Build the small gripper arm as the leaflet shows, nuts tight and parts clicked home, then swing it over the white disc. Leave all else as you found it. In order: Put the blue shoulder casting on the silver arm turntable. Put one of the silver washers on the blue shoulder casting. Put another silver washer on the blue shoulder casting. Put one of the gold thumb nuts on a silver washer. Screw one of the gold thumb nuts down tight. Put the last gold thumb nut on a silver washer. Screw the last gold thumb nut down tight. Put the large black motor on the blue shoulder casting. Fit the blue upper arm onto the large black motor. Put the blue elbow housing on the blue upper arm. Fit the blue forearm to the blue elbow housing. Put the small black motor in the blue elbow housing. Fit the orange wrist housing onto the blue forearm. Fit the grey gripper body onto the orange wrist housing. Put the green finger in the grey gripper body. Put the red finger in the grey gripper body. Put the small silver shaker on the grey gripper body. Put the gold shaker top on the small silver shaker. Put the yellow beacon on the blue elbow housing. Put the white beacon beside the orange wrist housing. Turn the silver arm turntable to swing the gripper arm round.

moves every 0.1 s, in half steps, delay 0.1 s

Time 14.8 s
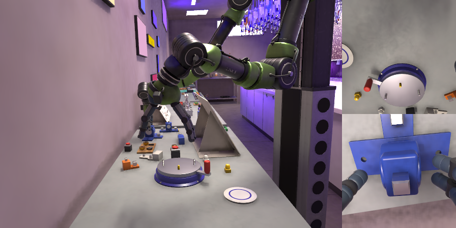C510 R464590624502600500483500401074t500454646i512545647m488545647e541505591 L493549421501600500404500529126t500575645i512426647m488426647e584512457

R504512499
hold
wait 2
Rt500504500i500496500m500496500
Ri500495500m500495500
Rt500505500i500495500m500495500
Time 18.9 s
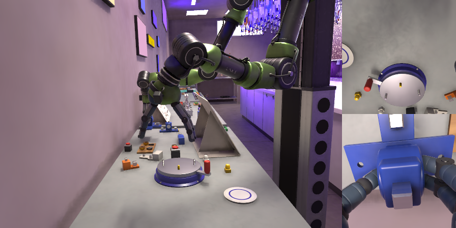C510 R464572607501600500497500400038t500475645i512529647m488529647e550510583 L493549421501600500404500529126t500575645i512426647m488426647e584512457

R516480366500466500500
R525476369500466500500
R530470372500466500500
R540468375500464500500
R547468379498464501500
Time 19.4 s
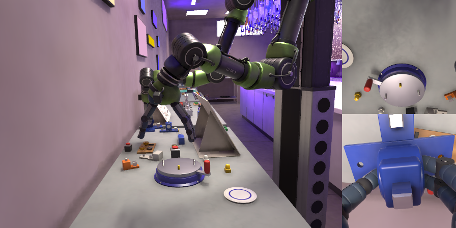C510 R467569583501600501519501402038t500475645i512529647m488529647e556513577 L493549421501600500404500529126t500575645i512426647m488426647e584512457

R555470383498464499500
R555472385498462499500
R550476382499460498500
R543482380499456498500
R531490380499456498500
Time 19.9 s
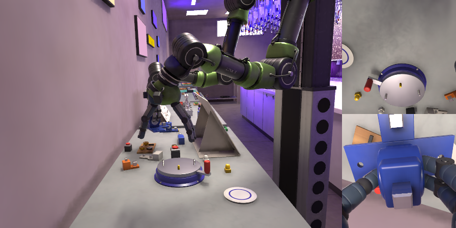C510 R477563556501600502547501412038t500475645i512529647m488529647e566515572 L493549420501600500404500529126t500575645i512426647m488426647e584512457

R522498380498454499500
R519504382498454499500
R521504381498454501500
R525504382498454501500
R533502379498454501500t500526490
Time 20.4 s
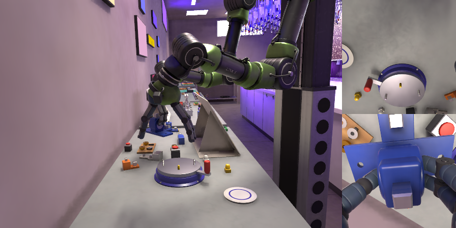C510 R481563533501600502570500429038t500475645i512529647m488529647e566515567 L493549420501600500404500529126t500575645i512426647m488426647e584512457

R537500380498454499500
R541498379498454501500
R546498384500452500500
R551500386500452500500
R558500387498454501500
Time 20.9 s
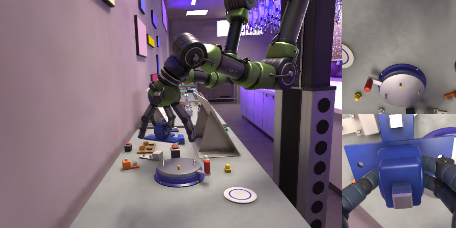C510 R488564508501600502590500456038t500475645i512529647m488529647e566513560 L493549420501600501404500529126t500575645i512426647m488426647e584512457

R566502388498454501500
R568506394498456501500
R565510405498460501500
R549520433498470501500
R532528461498480501500
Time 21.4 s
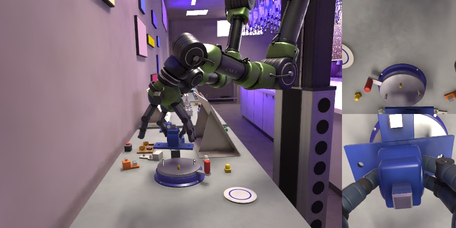C510 R501566484500600502599501489038t500475645i512529647m488529647e569512552 L494549420501600501404500529126t500575645i512426647m488426647e584512457

R516524485
hold
hold
hold
R501496504
